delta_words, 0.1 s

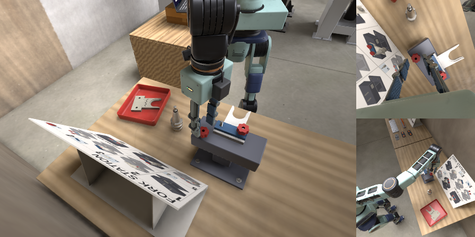R 42 394 313, 0 100 0, 75 0 66, 45. Camera 579, -5 76 65, 100 7 0

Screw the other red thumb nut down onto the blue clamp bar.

R down 12 tipaway 0 close 8
